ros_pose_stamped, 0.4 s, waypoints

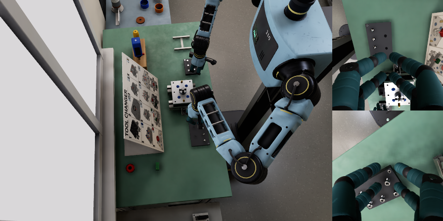R 277 -207 879, 0 0 -100, 50 86 0, 20, tips 19 -18 131, 19 18 131, -19 18 131, -19 -18 131. L 340 146 1034, 0 1 -100, 100 -7 0, 3, tips 19 10 131, 19 -10 131, -19 -9 131, -19 10 131. Base. Camera 482 577 2106, -1 -41 -91, -100 8 -2
right_pose: {position: {x: 0.2769, y: -0.2069, z: 0.8786}, orientation: {x: -0.260, y: -0.966, z: -0.001, w: 0.002}}
right_gripper: {position: 0.0200}
right_thumb: {thumb_x: 0.0187, thumb_y: -0.0181, thumb_z: 0.1313}
right_index: {index_x: 0.0186, index_y: 0.0182, index_z: 0.1311}
right_middle: {middle_x: -0.0186, middle_y: 0.0183, middle_z: 0.1314}
right_ring: {ring_x: -0.0186, ring_y: -0.0181, ring_z: 0.1312}
left_pose: {position: {x: 0.3403, y: 0.1462, z: 1.0336}, orientation: {x: -0.730, y: -0.683, z: -0.002, w: 0.002}}
left_gripper: {position: 0.0034}
left_thumb: {thumb_x: 0.0186, thumb_y: 0.0100, thumb_z: 0.1311}
left_index: {index_x: 0.0186, index_y: -0.0096, index_z: 0.1309}
left_middle: {middle_x: -0.0186, middle_y: -0.0093, middle_z: 0.1306}
left_ring: {ring_x: -0.0186, ring_y: 0.0097, ring_z: 0.1308}
base: {forward: 0.0000, left: 0.0000, turn_left: 0.000}

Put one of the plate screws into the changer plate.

right_pose: {position: {x: 0.2781, y: -0.2040, z: 0.8727}, orientation: {x: -0.331, y: -0.943, z: -0.001, w: 0.003}}
right_gripper: {position: 0.0198}
right_thumb: {thumb_x: 0.0187, thumb_y: -0.0184, thumb_z: 0.1313}
right_index: {index_x: 0.0186, index_y: 0.0183, index_z: 0.1313}
right_middle: {middle_x: -0.0186, middle_y: 0.0186, middle_z: 0.1312}
right_ring: {ring_x: -0.0186, ring_y: -0.0187, ring_z: 0.1312}
left_pose: {position: {x: 0.3403, y: 0.1463, z: 1.0336}, orientation: {x: -0.730, y: -0.683, z: -0.002, w: 0.002}}
left_thumb: {thumb_x: 0.0186, thumb_y: 0.0096, thumb_z: 0.1303}
left_index: {index_x: 0.0186, index_y: -0.0090, index_z: 0.1310}
left_middle: {middle_x: -0.0186, middle_y: -0.0094, middle_z: 0.1306}
left_ring: {ring_x: -0.0186, ring_y: 0.0096, ring_z: 0.1308}
base: {forward: 0.0000, left: -0.0001, turn_left: 0.000}
